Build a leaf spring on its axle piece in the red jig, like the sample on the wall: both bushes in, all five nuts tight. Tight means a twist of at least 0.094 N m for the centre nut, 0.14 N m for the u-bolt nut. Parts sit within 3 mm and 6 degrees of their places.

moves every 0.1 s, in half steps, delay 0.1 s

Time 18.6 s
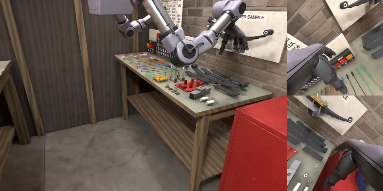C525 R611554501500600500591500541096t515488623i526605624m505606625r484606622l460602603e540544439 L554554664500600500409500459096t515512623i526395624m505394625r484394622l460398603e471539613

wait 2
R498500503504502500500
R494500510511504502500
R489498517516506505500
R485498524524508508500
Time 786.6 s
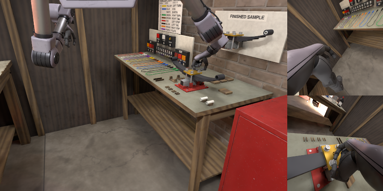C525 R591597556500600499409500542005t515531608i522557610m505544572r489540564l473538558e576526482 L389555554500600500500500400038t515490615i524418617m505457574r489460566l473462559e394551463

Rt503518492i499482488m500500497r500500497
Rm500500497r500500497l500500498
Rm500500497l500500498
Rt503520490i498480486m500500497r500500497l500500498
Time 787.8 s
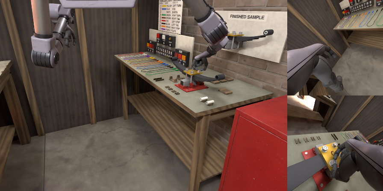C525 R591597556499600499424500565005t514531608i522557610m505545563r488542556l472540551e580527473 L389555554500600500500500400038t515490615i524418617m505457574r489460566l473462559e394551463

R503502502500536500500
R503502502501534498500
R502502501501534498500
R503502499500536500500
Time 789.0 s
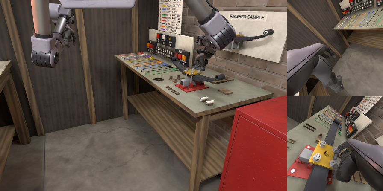C525 R591597556499600500483500599005t512531608i522557610m505545563r488543556l472541551e579529456 L389555554500600500500500400038t515490615i524418617m505457574r489460566l473462559e394551463

R503502499500514500500
R503502499500512500500
R503502499500512500500
R503502499500512500500
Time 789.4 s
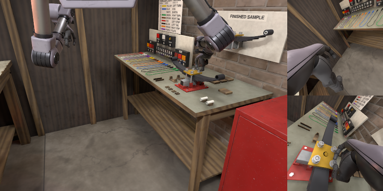C525 R592597556499600500493500600005t512532608i522557610m505545563r488543556l472541551e578531454 L389555554500600500500500400038t515490615i524418617m505457574r489460566l473462559e394551463

R503502499500514500500
R503504499500514500500
R503504499500512500500
R501504498500512500500
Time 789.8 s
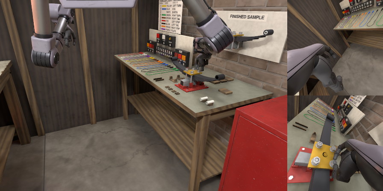C525 R592597556499600500501500600005t512531608i522557610m505545563r488543556l472541551e576532454 L389555554500600500500500400038t515490615i524418617m505457574r489460566l473462559e394551463

R500500500500498500500t510521489
hold
hold
hold
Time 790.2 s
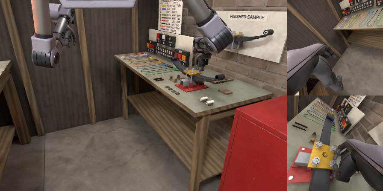C525 R592597556499600500499500600005t512531608i522557611m505545563r488543556l472541551e577532454 L389555554500600500500500400038t515490615i524418617m505457574r489460566l473462559e394551463

hold
Rt508517491i499483488
Rt503507497i499493496
Rt500499500i500501500
R500500500500502500500
Rt500499500
Rt500498500i500502500
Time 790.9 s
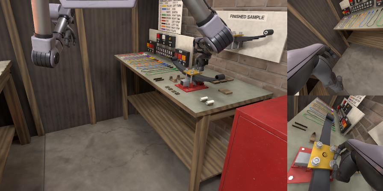C525 R592597556499600500500500600006t512531608i522558611m505545563r488543556l472541551e576532454 L389555554500600500500500400038t515490615i524418617m505457574r489460566l473462559e394551463

Rt500496500i500503500
Rt501494500i501508500m500499503r500499502l500499502
Rt502496500m500500506r500499505l500499504
Rt503500500i501504499m500500506r500499506l500499504
Rm500500506r500499505l500499505
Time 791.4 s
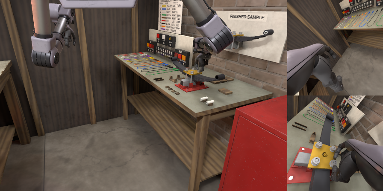C525 R592597556499600500500500600015t513525608i523565611m505544567r488542559l472540554e576532454 L389555554500600500500500400038t515490615i524418617m505457574r489460566l473462559e394551463

Rm500500505r500499505
Rt501501500m500499505r500499504l500499503
Rl500499502
hold
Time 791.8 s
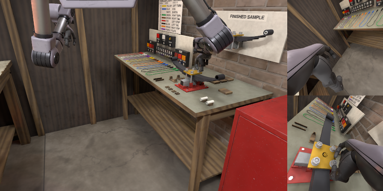C525 R592597556499600500500500600012t515527608i523565610m505544573r489540565l473538558e576532454 L389555554500600500500500400038t515490615i524418617m505457574r489460566l473462559e394551463

R500498500r500500501
R492478497500494500500
R482456491500486500500
R457452478501462498500
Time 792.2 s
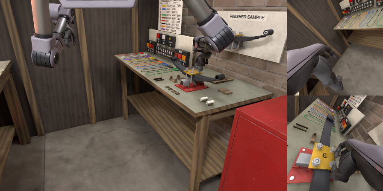C525 R590592555500600500496500600012t515528608i523565610m505543574r489540566l473538559e579529452 L389555555500600500500500400038t515490615i524418617m505457574r489460566l473462559e394551463

R434468466500442500500
R440498472500448500500
R466522486499470502500
R485524498
